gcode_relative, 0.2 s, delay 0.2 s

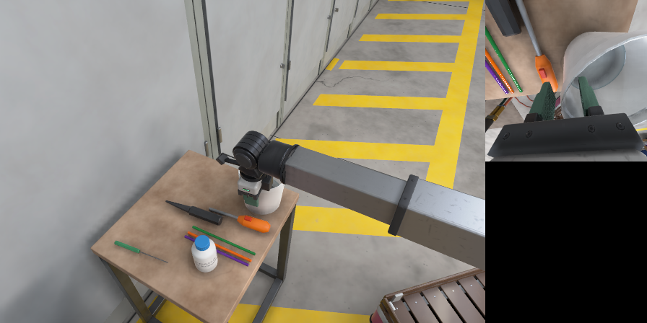R 662 617 672, 8 -6 -99, 78 -61 10, 40. Camera 112 780 1371, 69 -16 -71, -26 -97 -3

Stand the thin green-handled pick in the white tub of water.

G91 G1 X-0.2 Y0.7 Z9.5
